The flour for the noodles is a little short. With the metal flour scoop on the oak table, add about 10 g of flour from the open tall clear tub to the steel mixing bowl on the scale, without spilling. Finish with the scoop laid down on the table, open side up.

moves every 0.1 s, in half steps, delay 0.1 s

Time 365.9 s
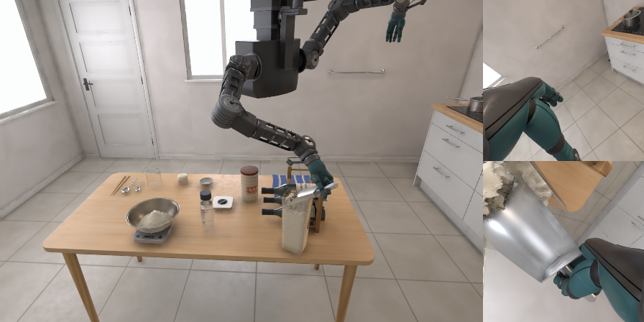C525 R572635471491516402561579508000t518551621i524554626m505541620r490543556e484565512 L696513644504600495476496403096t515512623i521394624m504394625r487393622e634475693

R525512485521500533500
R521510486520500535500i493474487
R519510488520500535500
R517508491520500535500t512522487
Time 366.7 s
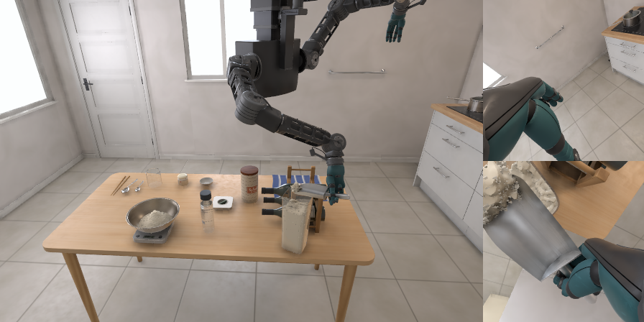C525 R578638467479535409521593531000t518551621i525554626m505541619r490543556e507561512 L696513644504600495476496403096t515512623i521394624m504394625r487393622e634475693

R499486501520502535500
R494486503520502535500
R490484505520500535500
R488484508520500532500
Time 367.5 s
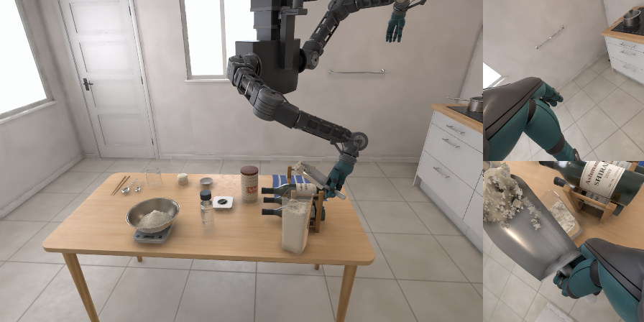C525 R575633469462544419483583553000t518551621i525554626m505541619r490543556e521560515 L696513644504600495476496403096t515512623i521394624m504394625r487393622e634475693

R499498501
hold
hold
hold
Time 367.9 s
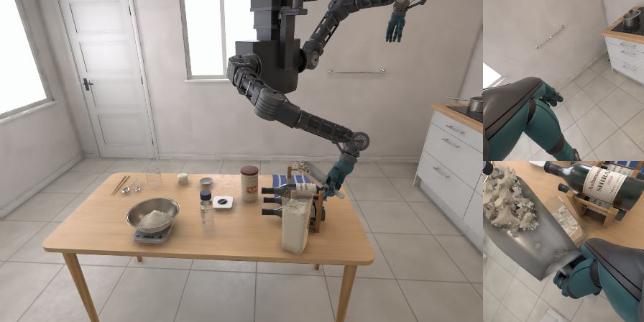C525 R574633470461545420481582555000t518551621i525554626m505541619r490543556e521560516 L696513644504600495476496403096t515512623i521394624m504394625r487393622e634475693

hold
hold
hold
hold
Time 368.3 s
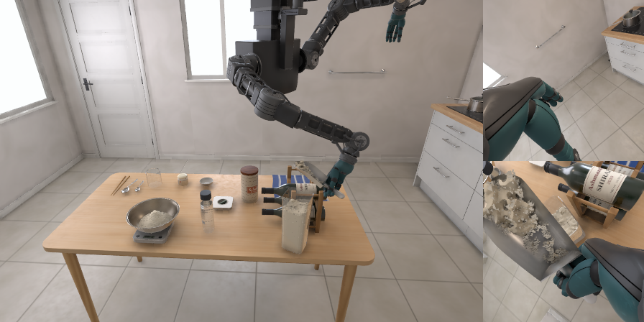C525 R574633470461545419481582555000t518551621i525554626m505541619r490543556e521560516 L696513644504600495476496403096t515512623i521394624m504394625r487393622e634475693

hold
hold
hold
hold
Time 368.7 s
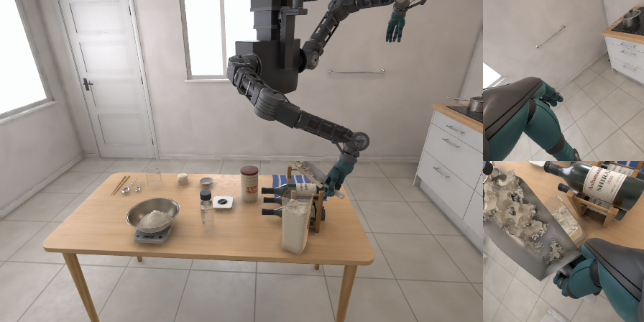C525 R574633470461545419481582555000t518551621i525554626m505541619r490543556e521560516 L696513644504600495476496403096t515512623i521394624m504394625r487393622e634475693

hold
hold
hold
hold
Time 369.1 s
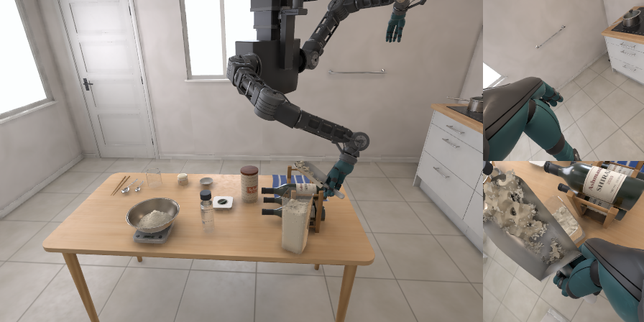C525 R574633470461545419481582555000t518551621i525554626m505541619r490543556e521560516 L696513644504600495476496403096t515512623i521394624m504394625r487393622e634475693

B501500497
B501499493
B502497487
B504496481
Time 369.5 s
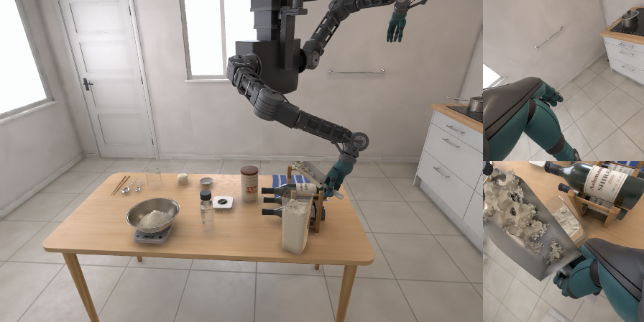C525 R571633469460545420482582555000t518551621i525554626m505541619r490543556e519560515 L696513640504600495475496403096t515512623i521394624m504394625r487393622e635475691

B506496475
B506495470
B507493465
B509492459
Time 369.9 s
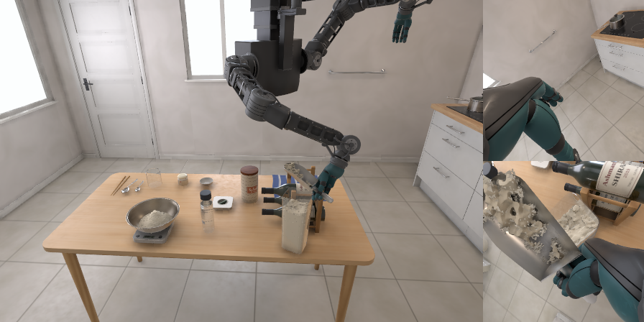C525 R557633463453545424487582556000t518551621i525554626m505541619r490543556e509560514 L696513624503600495467496406096t515512623i521394624m504394625r487393622e639475679

B512491454
B513490449
B515489445
B518489440
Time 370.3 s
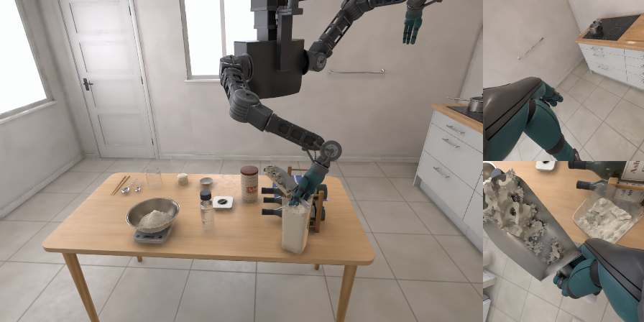C525 R532633455443545431495582557000t518551621i525554626m505541619r490543556e492560512 L692513595502600495454496411096t515512623i521394624m504394625r487393622e644475657

B521489436
B523488432
B526487429
B529488425
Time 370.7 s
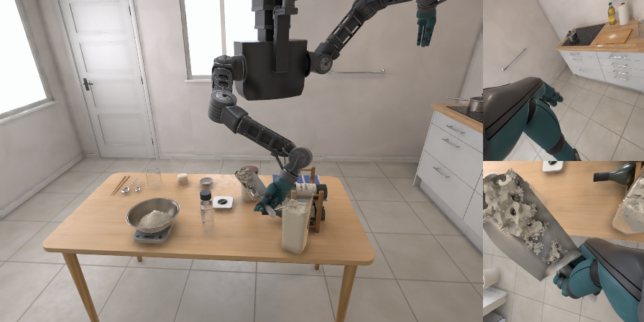C525 R499633448431545443506582557000t518551621i525554626m505541619r490543556e470560511 L683513555501600494438496422096t515512623i521394624m504394625r487393622e647475625

B533489422
B535490419
B538491416
B540493414
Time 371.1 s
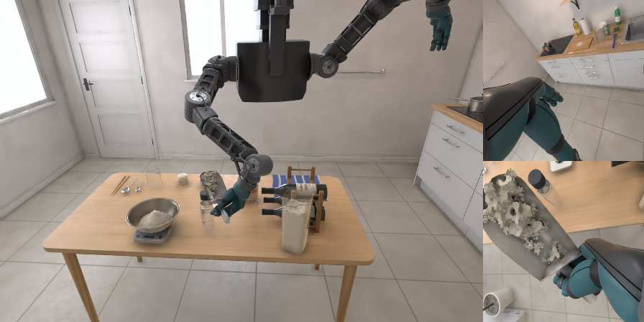C525 R461633445420545460519582555000t518551621i525554626m505541619r490543556e447560513 L664513507500600494422496438096t515512623i521394624m504394625r487393622e646475584

B542496412
B544498411
B545501409
R499498499501502501500 B546504409
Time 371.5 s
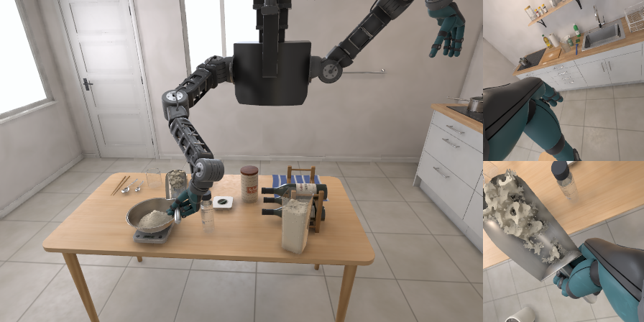C525 R423633450413545482532582548000t518551621i525554626m505541619r490543556e427560520 L635513459499600494409496460096t515512623i521394624m504394625r487393622e636475538

B546507408
R500500500 B546510408
B545513408
B543516409
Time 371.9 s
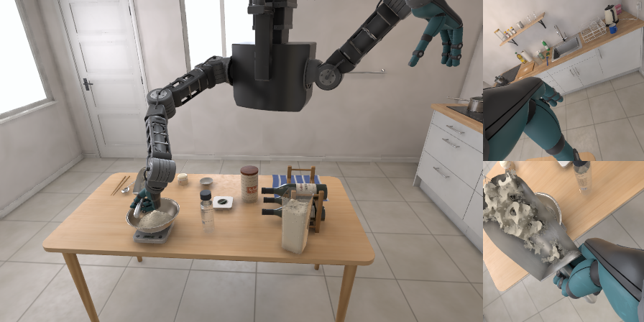C525 R390633463411545506543582538000t518551621i525554626m505541619r490543556e413560529 L598513417497600495401496485096t515512623i521394624m504394625r487393622e620475493

B541518410
B539520411
B536521413
B533523415
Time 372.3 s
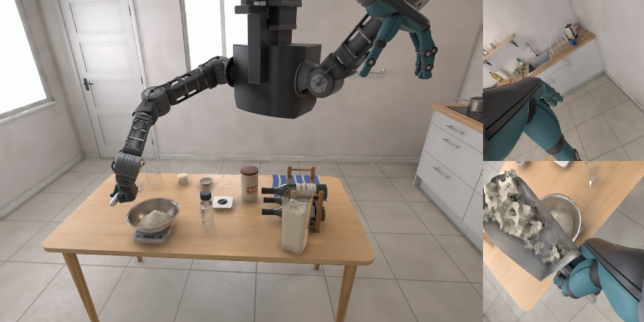C525 R366633486416545531552582525000t518551621i525554626m505541619r490543556e407560541 L552513383496600496401496513096t515512623i521394624m504394625r487393622e598475454

B529523417
B527524420
B523523423
B520523426
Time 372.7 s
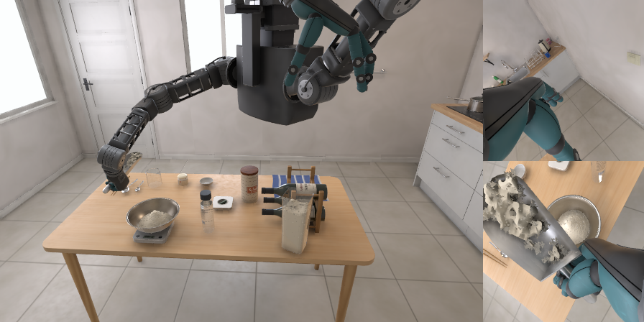C525 R356633509425545549556582512000t518551621i525554626m505541619r490543556e408560554 L514513367495600497406496535096t515512623i521394624m504394625r487393622e574475426

B517522429
B515521433
B513519438
B511517442
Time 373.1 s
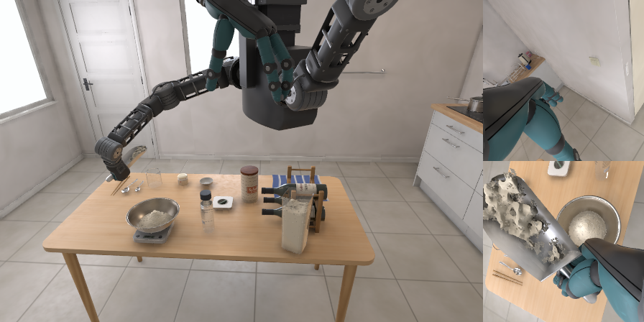C525 R354633528434545561558582503000t518551621i525554626m505541619r490543556e413560565 L487513362495600498414496550096t515512623i521394624m504394625r487393622e552475407

B508516446
B506515451
B505513456
B505510461
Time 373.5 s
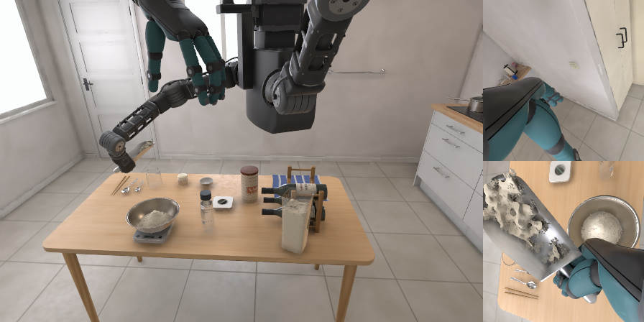C525 R357633546443545569558582494000t518551621i525554626m505541619r490543556e421560574 L464513362494600498422496562096t515512623i521394624m504394625r487393622e535475398

B503509466
B502507472
B502506478
B501504483
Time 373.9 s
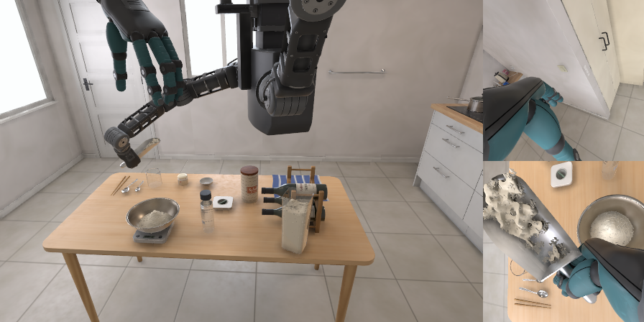C525 R360633557450544574557582489000t518551621i525553626m505541619r490543556e426560579 L450513365494600499428496569096t515512623i521394624m504394625r487393622e525475394

B500503489
B501501494
hold
hold
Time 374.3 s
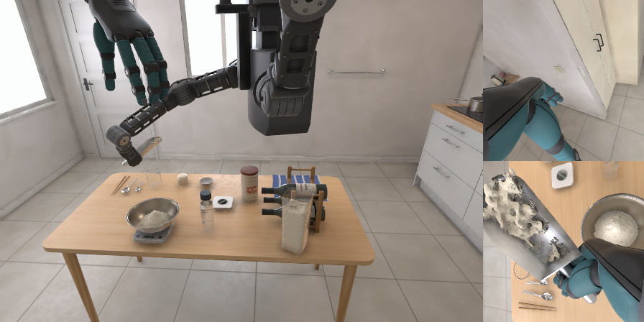C525 R361633559451544575557582488000t518551621i525553626m505541619r490543556e427560581 L448513365494600499429496570096t515512623i521394624m504394625r487393622e522475393

hold
hold
hold
hold
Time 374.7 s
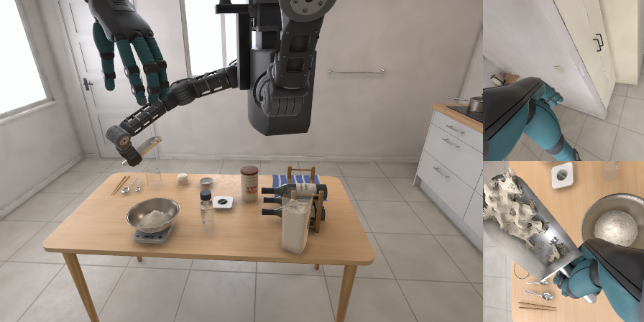C525 R361633559451545575557582488000t518551621i525554626m505541619r490543556e427560581 L448513365494600499429496570096t515512623i521394624m504394625r487393622e523475393

R501500493499498501500 L500508500500502500500
R501502484497496503500 L501520501501506501500
R500506473496494504500 L501538501503512503500
R501508460493492505500 L500552503504516501500
R502510445490488507500 L502570504506522503500
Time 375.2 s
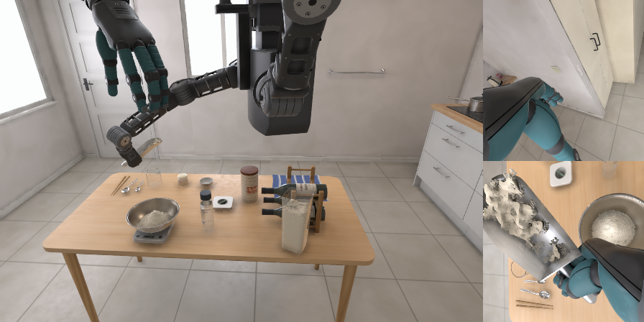C525 R361634555448545573555583488000t518551621i525554626m505541619r490543556e427561580 L448518366493600501433494574096t515512623i521394624m504394625r487393622e525478390

R500510435489484512500 L502584504507526504500
R500514424488482513500 L503598506507530504500e534544463
R500516415485480513500 L503608506507534504500e533532476
R502518412484480515500 L503612506509536505500e533532479
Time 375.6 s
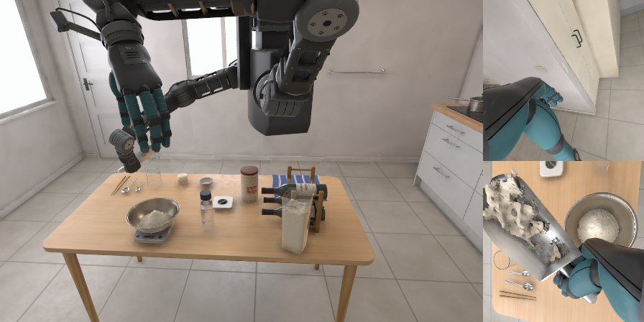C525 R360636541437546563549586487000t518551621i525554626m505541619r490543556e427562576 L449536367492599507448490585096t515512623i521394624m504394625r487393622e532485384

R504518414484480515500 L503612506509536505500e530542473
R502520415485480513500 L503612506509536505500e529550469
R500524418486480515500 L503612506509536505500e523548472
R500530424486480515500 L503614506509534505500e520542478
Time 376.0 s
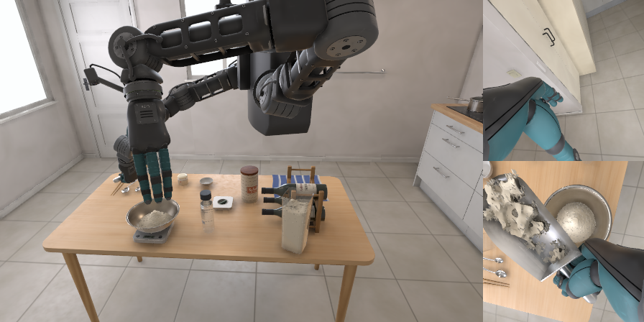C525 R360640522424544548542589484000t518551621i525554626m505541619r490543556e428565570 L450559368491598516472482594096t515512623i521394624m504394625r487393622e537494378

R501538428486482512500 L503614506509534505500e513538482
R500544435486482512500 L503614506509534505500e508532486
R500550438488482513500 L503612506509536505500
R502556442488482513500 L503614506509536505500
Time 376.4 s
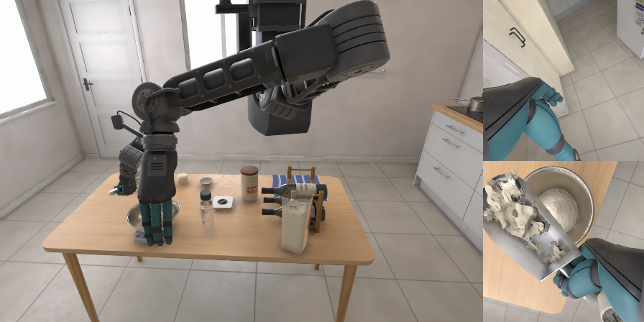C525 R360648507415540534536591480000t518551621i525554626m505541619r490543556e430570563 L450583370493597524496475597096t515512623i521394624m504394625r487393622e539501375

R501558443488484510500 L503612506509534505500
R501556449488484510500 L503614506507534504500
R501550455486486512500 L503614506507534504500
R502540466483488512500 L503614506509536505500
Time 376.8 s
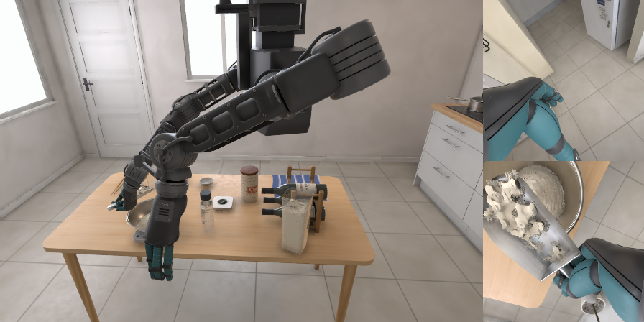C525 R360659496409535521530592476000t518551621i525554626m505541619r490543556e435577556 L451606371497595532522470593096t515512623i521394624m504394625r487393622e537509371

R502528474481492512500 L502610507509536505500
R501512487479494514500 L495606514507534507500
R503500497476496514500e496504534 L487598523506534508500
R503488508474500514500 L476588535505534510500
